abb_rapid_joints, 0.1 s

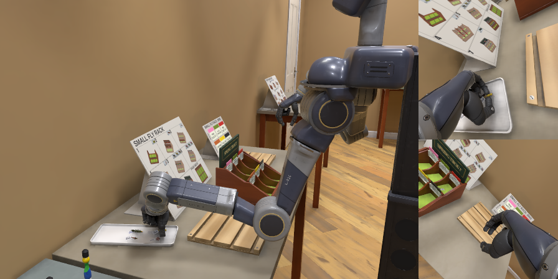R joints 77 54 -33 83 66 -103 -45, 416 -498 216, 0 1 -100, 91 42 0, 24, tips 15 27 124, 24 66 125, 7 66 125, -10 40 66, -21 39 59. L joints 31 27 -9 72 40 -82 -66, 530 287 5, 3 -2 -100, -71 70 -3, 0, tips 17 -35 106, 18 -57 108, 7 -44 66, -10 -41 59, -21 -40 54. Torso joints 652. Base. Camera -114 1057 576, 50 -82 -26, -85 -52 0
T_ROB_R: MoveAbsJ [77.3,53.6,-33.4,83.2,65.9,-103.3,-44.9], vmax, fine, tool0;
T_ROB_R: g_MoveTo 24.0;
T_ROB_R: Set_thumb [14.7,27.0,124.0];
T_ROB_R: Set_index [23.6,66.2,125.3];
T_ROB_R: Set_middle [6.6,65.9,125.0];
T_ROB_R: Set_ring [-9.5,39.9,65.9];
T_ROB_R: Set_little [-21.5,39.5,59.0];
T_ROB_L: MoveAbsJ [31.2,26.7,-9.5,72.1,39.8,-82.1,-66.3], vmax, fine, tool0;
T_ROB_L: g_MoveTo 0.3;
T_ROB_L: Set_thumb [17.4,-35.0,105.6];
T_ROB_L: Set_index [18.5,-56.7,107.7];
T_ROB_L: Set_middle [6.8,-43.8,66.2];
T_ROB_L: Set_ring [-10.1,-41.0,59.3];
T_ROB_L: Set_little [-21.3,-40.2,53.6];
Set_torso [652.1];
Set_base [0.0,0.0,0.0];

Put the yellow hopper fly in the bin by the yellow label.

T_ROB_R: MoveAbsJ [77.4,53.6,-33.3,83.3,65.9,-103.3,-44.9], vmax, fine, tool0;
T_ROB_R: g_MoveTo 23.8;
T_ROB_R: Set_thumb [14.8,26.8,124.0];
T_ROB_R: Set_little [-21.1,39.4,58.6];
T_ROB_L: MoveAbsJ [30.9,26.6,-9.6,76.7,39.8,-85.2,-63.7], vmax, fine, tool0;
T_ROB_L: g_MoveTo 0.0;
T_ROB_L: Set_thumb [17.9,-37.3,104.8];
T_ROB_L: Set_index [19.5,-53.8,106.7];
T_ROB_L: Set_middle [6.8,-43.8,66.5];
T_ROB_L: Set_ring [-10.0,-41.9,58.4];
T_ROB_L: Set_little [-21.3,-41.3,52.7];
